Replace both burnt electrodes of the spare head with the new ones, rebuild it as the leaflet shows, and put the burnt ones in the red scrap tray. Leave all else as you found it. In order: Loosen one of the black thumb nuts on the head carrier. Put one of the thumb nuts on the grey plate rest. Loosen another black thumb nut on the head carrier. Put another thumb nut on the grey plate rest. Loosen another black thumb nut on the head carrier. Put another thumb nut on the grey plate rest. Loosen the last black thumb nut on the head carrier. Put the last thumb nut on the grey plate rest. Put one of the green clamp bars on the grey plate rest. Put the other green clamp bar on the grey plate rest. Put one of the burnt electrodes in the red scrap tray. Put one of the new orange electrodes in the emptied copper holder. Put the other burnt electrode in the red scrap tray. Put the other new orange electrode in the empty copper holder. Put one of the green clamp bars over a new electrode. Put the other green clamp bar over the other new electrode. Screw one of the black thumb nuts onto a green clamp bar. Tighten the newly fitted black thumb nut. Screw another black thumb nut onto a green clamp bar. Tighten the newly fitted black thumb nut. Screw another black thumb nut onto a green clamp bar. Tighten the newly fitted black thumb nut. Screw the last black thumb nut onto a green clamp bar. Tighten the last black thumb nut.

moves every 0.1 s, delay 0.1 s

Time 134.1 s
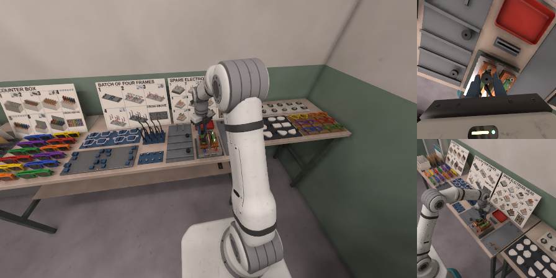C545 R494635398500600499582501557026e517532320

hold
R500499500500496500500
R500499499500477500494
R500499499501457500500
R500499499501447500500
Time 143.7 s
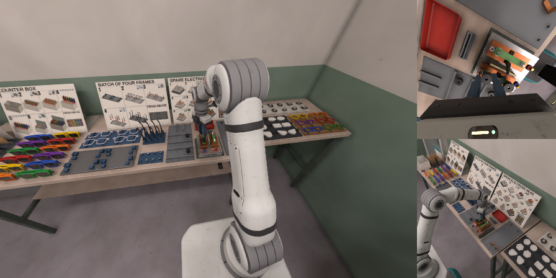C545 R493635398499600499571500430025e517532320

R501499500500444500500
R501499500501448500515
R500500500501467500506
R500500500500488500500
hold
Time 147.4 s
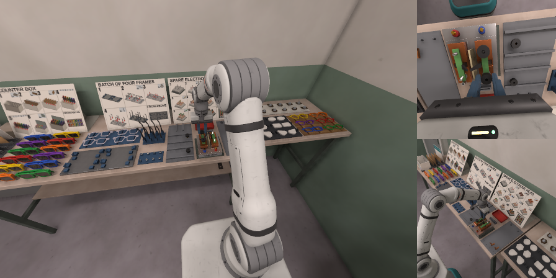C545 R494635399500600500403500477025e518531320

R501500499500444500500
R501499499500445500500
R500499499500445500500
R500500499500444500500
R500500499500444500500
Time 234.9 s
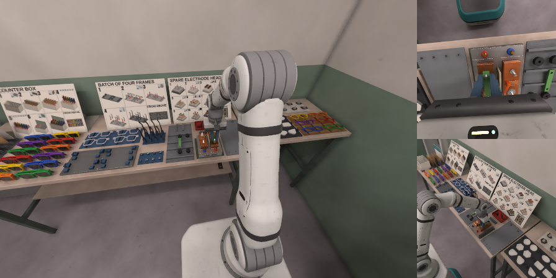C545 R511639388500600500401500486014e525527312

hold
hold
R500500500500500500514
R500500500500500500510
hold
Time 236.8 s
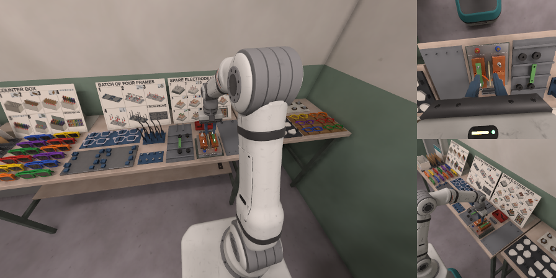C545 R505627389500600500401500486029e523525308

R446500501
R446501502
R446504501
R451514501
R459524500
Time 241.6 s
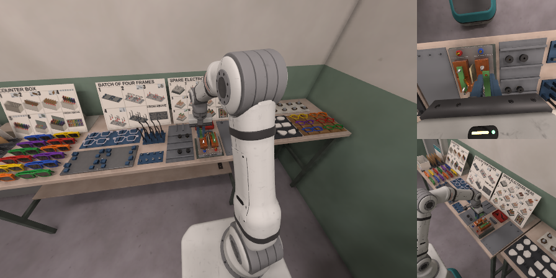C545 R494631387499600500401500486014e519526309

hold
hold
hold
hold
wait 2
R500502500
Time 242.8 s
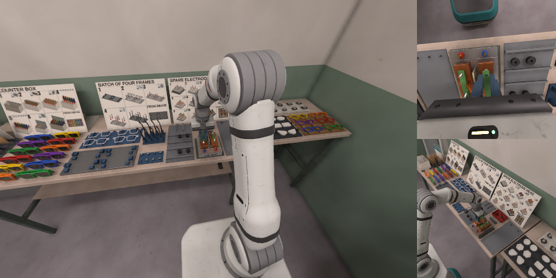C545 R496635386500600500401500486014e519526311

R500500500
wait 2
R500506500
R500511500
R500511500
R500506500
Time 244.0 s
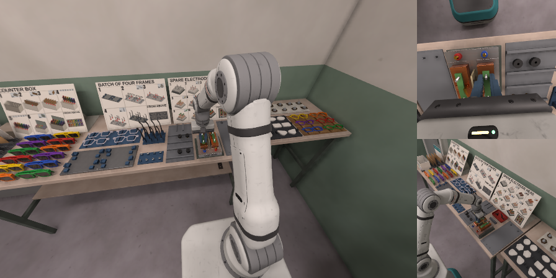C545 R496640386500600500401500486014e519528313

R500500500500500500510
hold
hold
hold
hold
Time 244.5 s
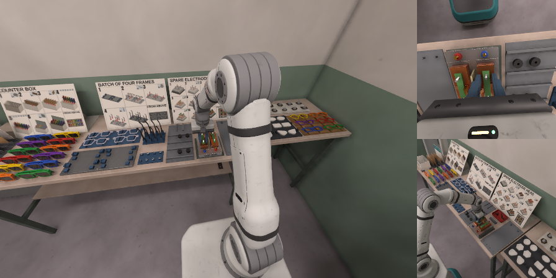C545 R496640386500600500401500486024e519528313

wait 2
R500495499
R500489499
R500481500
R499475501500500500514
R493474498
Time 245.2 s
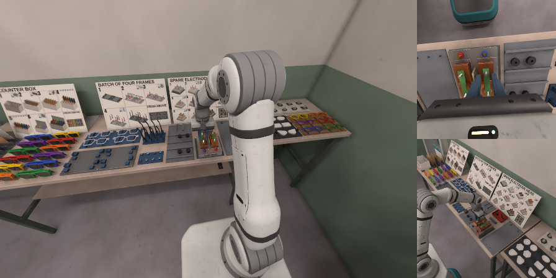C545 R496634386500600500401500486024e519526311

R484477495
R471485491
R461495489
R462510489
R469523491
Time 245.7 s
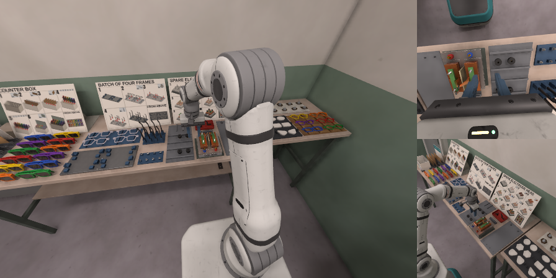C545 R482627382500600500401500486038e517525306

R479534493
R488538495
R495531498
R498519500
R500508499
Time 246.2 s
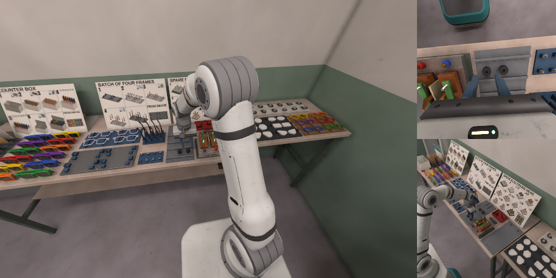C545 R474643380500600500401500486038e509529312

R500502499
hold
hold
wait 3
R500507500
R500515500
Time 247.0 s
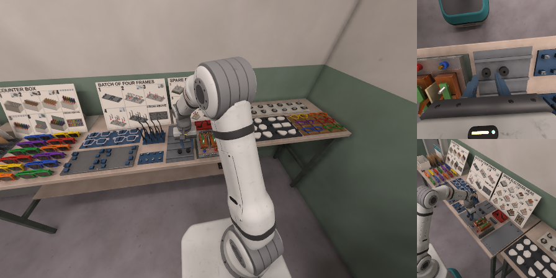C545 R474645380500600500401500486038e509530313

R500519501
R500518500
R500512500
hold
hold
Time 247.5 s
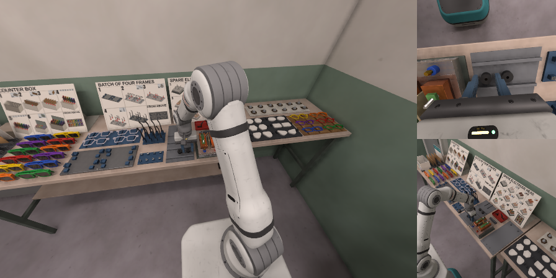C545 R474653380500600500401500486038e507533317

R501499500500500500479
hold
R500500500
hold
hold
hold
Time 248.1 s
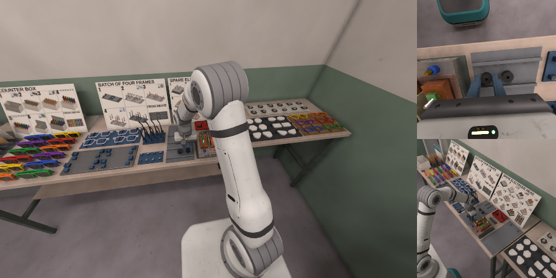C545 R474653380500600500401500486025e507533317

hold
R500500499500500500491
hold
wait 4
R500491500
R500482500500497500500
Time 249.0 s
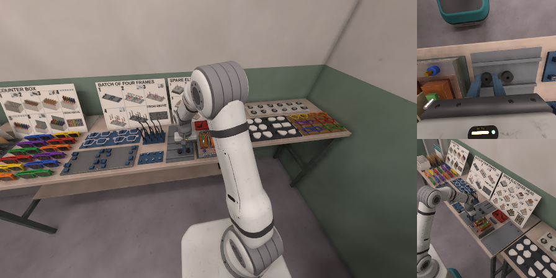C545 R474652380500600500401500486025e507533317

R501475500500485501500
R502473501500470501500
R505470502500457500500
R508468502500448500500
R513470502500445500500
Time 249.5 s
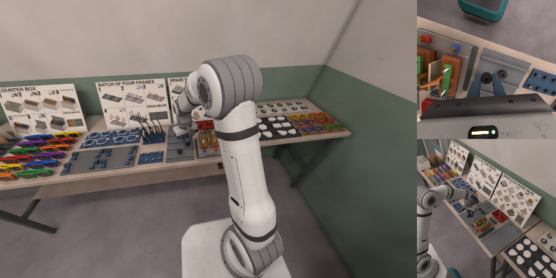C545 R475638380499600500420499440025e510528311

R517474502500444500500
R522479504500444500500
R527484505500444500500
R533490506501444500500
R537494507501444500500
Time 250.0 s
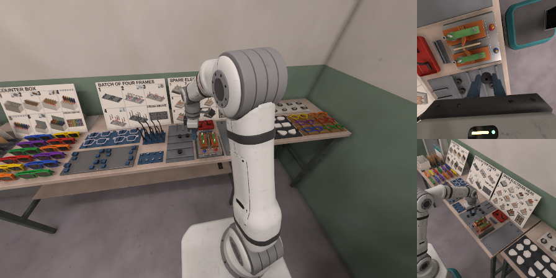C545 R486627382499600499511499401025e517525306

R540498507500444500500
R540501507500444499500
R537505507501444500500
R532508506501447500500
R522510504500458500500
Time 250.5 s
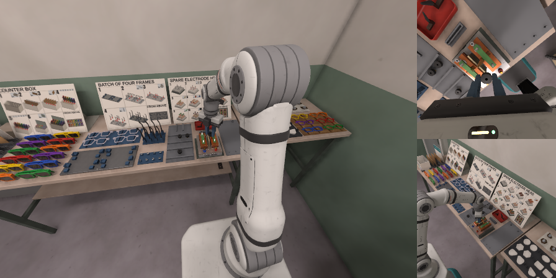C545 R506627385499600499591501458025e524523305

R511510502500472499500
R503506500500485499500
R501502500500495500500
hold
hold
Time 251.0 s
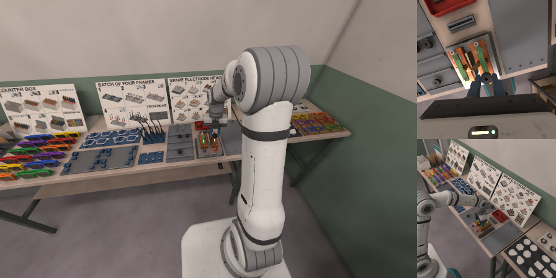C545 R511630385500600499600500493025e526524307

hold
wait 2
R499502498
R499504498
R499506498
R500507499
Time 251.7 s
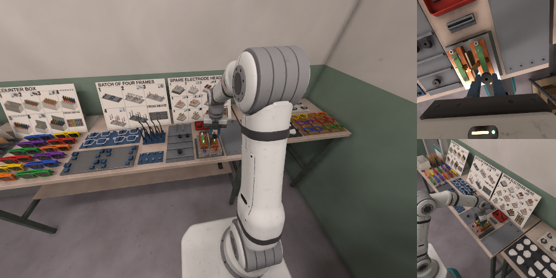C545 R511632385500600499600500492025e526524307

hold
hold
hold
R500504499
R499507499500504500500
R499506499500523500500
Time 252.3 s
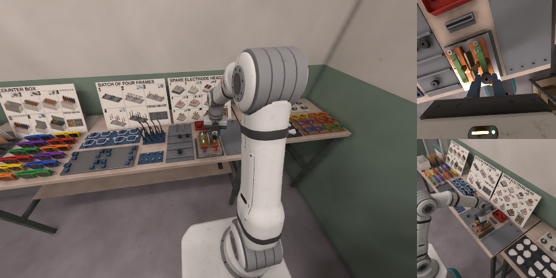C545 R511634385500600499600500492025e525525308

R500502499499543500500
R500501499499553500500
R500501499499556500500
R500501499500556500500
R500501498500556500500
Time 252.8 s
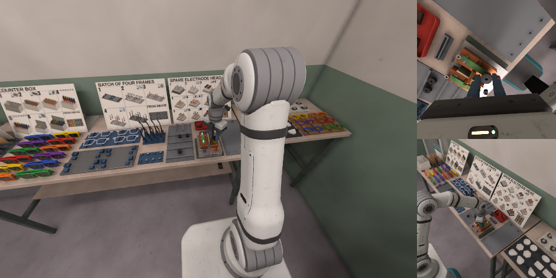C545 R510635385499600500569500428025e525525309

R500501498499556500500
R500501498499556500500
R500501498499556500500
R500501498499556500500
R500501498499557500500
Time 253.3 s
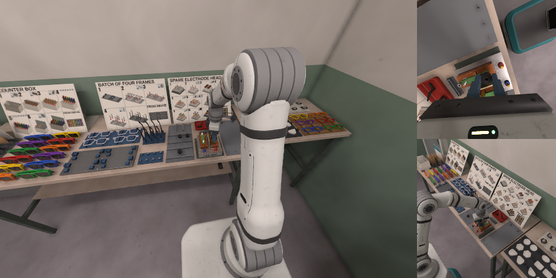C545 R510635386500600500474500403025e525525309

R500501498499556500500
R500501498499556500500
R500501497499556500500
R500501497499556500500
R500501497499556500500
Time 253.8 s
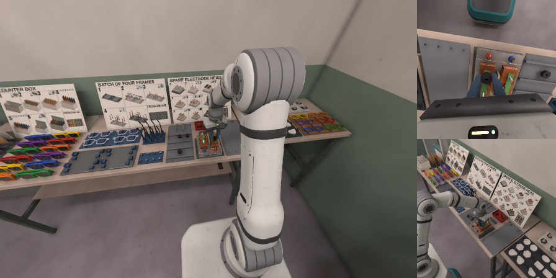C545 R511635386500600501404500472025e525525309

R499501497500556500500
R499501497500556500500
R499501497499556500500
R499501497499556501500
R499501498499556501500
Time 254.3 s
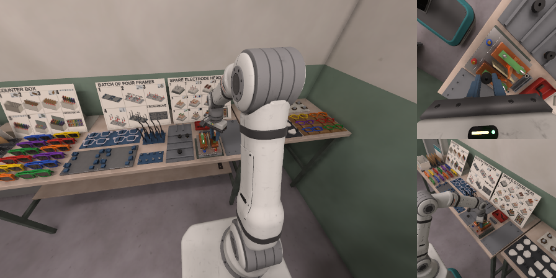C545 R512635386501600501427500568025e525525309

R498501498499556501500
R498501498499556500500
R498501498499556500500
R498501498500556500500
R498501498500557500500
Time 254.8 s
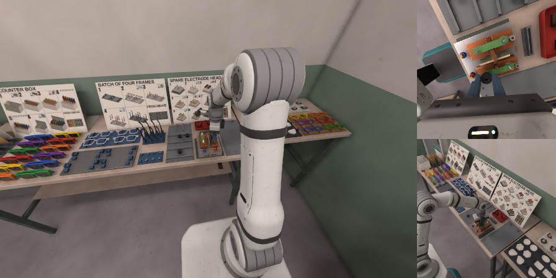C545 R512635385501600500520500598025e525525309

R498501498500557501500
R498501498500552500514
R498501499500533500506
hold
R500499500500502501500
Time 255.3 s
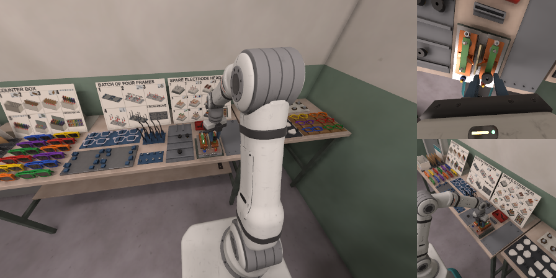C545 R511635385501600499589500545036e525525309

hold
hold
hold
hold
R501500500500477500500
R500500500500454500500
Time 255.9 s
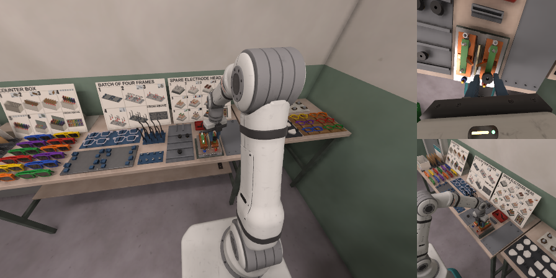C545 R511635385500600499589501546031e525525309

R500500500500445500500
R500500500500445500500
R500500500500445500500
R500500500500444500500
R500499500500444500500
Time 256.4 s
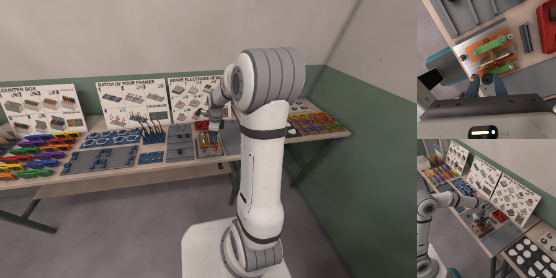C545 R511635385500600500508500600031e525525309

R501499500500445500500
R500499500500445501500
R500500500500444501500
R500500500500444500500
R501500500500445500500
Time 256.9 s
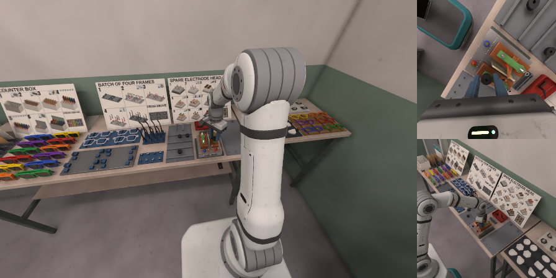C545 R511635386500600500419500558031e525525309

R500499500500445500500
R500499500500444500500
R500499500500444500500
R500500500500444500500
R500500500500445500500
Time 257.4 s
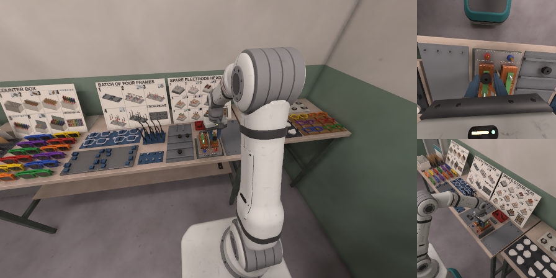C545 R511635386500600500408500460031e525525309

R500500500500445500500
R500500500500444500500
R501500500500444500500
R500499500500445500500
R500499500500445501500
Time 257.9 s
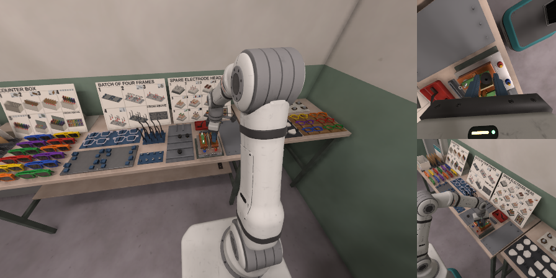C545 R511635386500600500487500401031e525525309

R500499500500444501500
R501500500500444500500
R500500500501445500500
R500500500500445500500
R500499500500444500500
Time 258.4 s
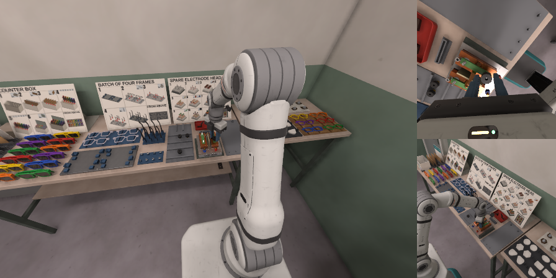C545 R510635385500600499571500430031e525525309

R500500500500448500489
R500500500500467501500
hold
hold
R500500500500504500500
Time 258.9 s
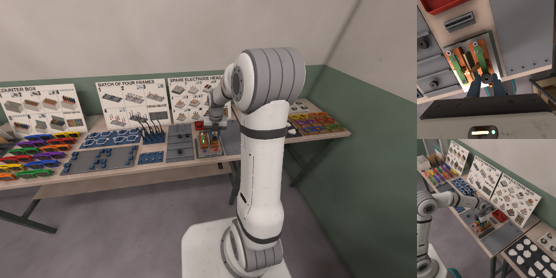C545 R511635385500600499600500492025e525525309

R500500500500523500500
R500500500500543500500
R500500500500553500500
R500500500500556499500
R500500500500556499500
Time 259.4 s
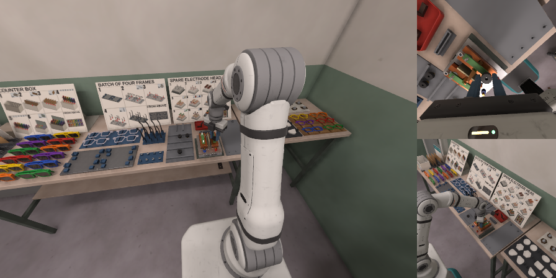C545 R510635385499600499576500435025e525525309

R500500500500555500500
R500500499500555500500
R500500499500556500500
R500500499499556500500
R500499499499556500500
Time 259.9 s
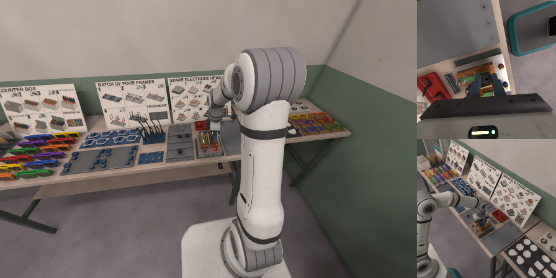C545 R511635386499600500494500400025e525525309

R500499499500556500500
R500499499500556500500
R500499499499555500500
R500499499499555500500
R500499499499556500500
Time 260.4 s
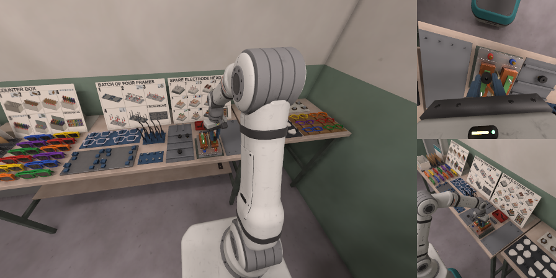C545 R511635386500600501411500454025e525525309

R500499499500556500500
R500499499500556500500
R500499499499555500500
R500500499499555500500
R500500499500556500500
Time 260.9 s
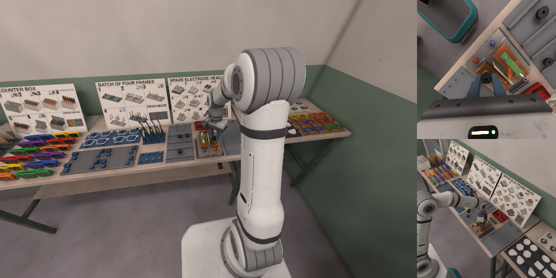C545 R512635386500600500420500560025e525525309

R500500499500556500500
R500500499500556500500
R500500499500556500500
R500500499499555500500
R500499499499555500500
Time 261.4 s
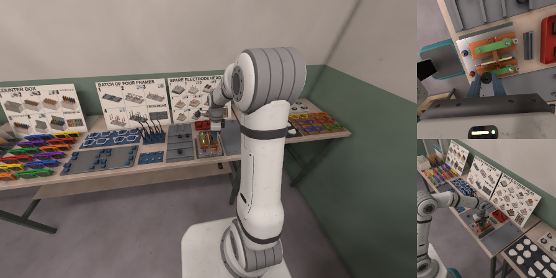C545 R512635385500600500511500599025e525525309

R500499500500556500500
R500500500500556500500
R500500500500552500515
R500500500500533500506
hold
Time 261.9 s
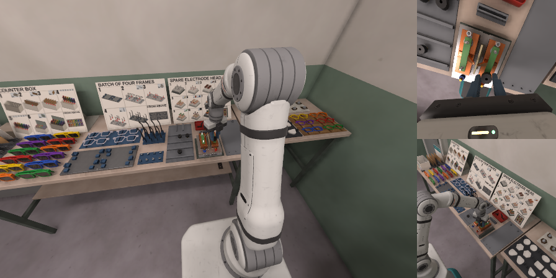C545 R511635385500600500585500553026e525525309

hold
hold
hold
R500499500500477500500
R500500500500455500500
R500500500500445500500
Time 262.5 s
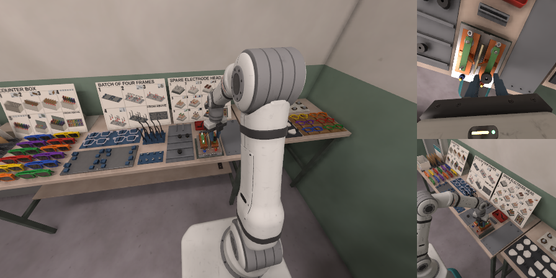C545 R511635385500600500584500554031e525525309

R500500499500444500500
R500499499500444500500
R500499500500445500500
R500500500500445500500
R500500500500445500500
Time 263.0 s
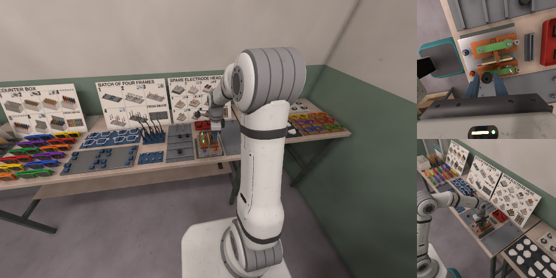C545 R512635385500600500487500599031e525525309

R500500500500444500500
R500500500500444500500
R500500500500445500500
R500500500500445500500
R500500500500444500500
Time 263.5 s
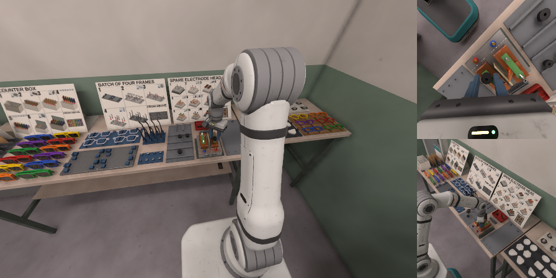C545 R512635386500600500409500541031e525525309

R500500500500444500500
R500499500500445500500
R500499500500445500500
R500500500500444500500
R500500499500444500500
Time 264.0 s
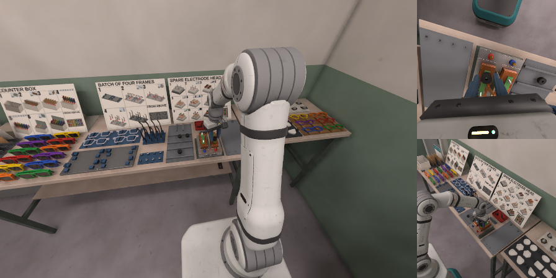C545 R511635386500600500413500451031e525525309

R500500499500445500500
R500500500500445500500
R500500500500444500500
R500500500500444500500
R500499500500444500500
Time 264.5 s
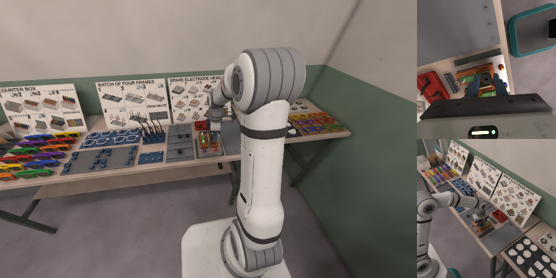C545 R511635386499600500497500400031e525525309

R500500500500445500500
R500500500500445500500
R500500499500444500500
R500499500500444501500
R500499500500448501489
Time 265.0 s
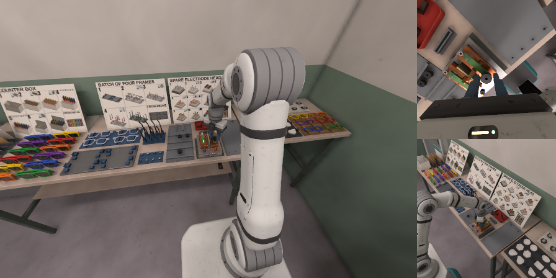C545 R510635385500600499589500455031e525525309

R500500500500468500500
R500500500500488500500
R500500500
R500500500500504500500
R500500500500523500494
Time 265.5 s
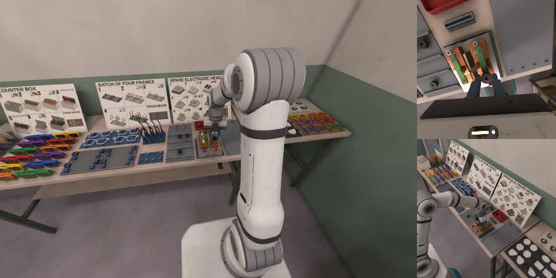C545 R511635385500600499600500492025e525525309

R500500500500544500500
R500500500500554500500
R500500500500555499500
R500500500500555499500
R500500500500556500500
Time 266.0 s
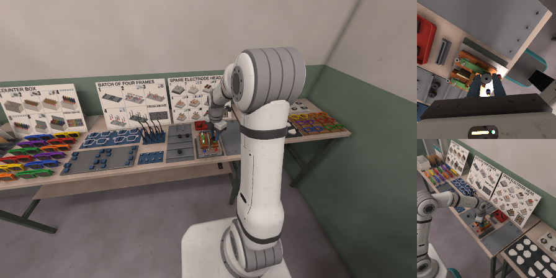C545 R510635386499600499561500421025e525525309

R500500499500556500500
R500500499500555500500
R500500499500555500500
R500500499499556500500
R500500499499556500500
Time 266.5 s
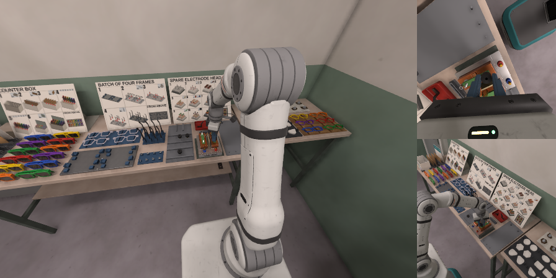C545 R511635386499600500464500407025e525525309

R500500499499556500500
R500500499499556500500
R500500499499555500500
R500500499499555500500
R500500498499556500500
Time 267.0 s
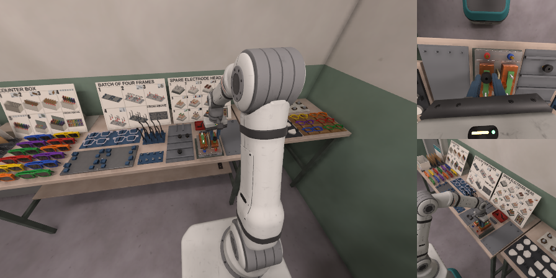C545 R511635386500600500402500483025e525525309

R500500498500556500500
R500500499500556500500
R500500499499556500500
R500500499499556500500
R500500499500555500500
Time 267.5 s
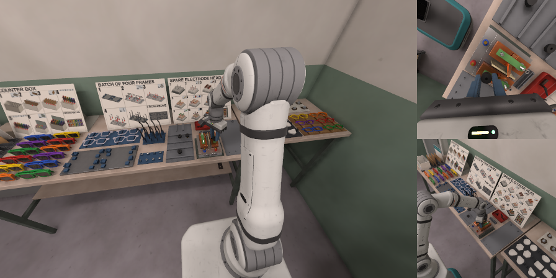C545 R512635386500600500435500576025e525525309

R499500499500555500500
R499500499500556500500
R499500499500556500500
R499500499500555500500
R499500499500555500500
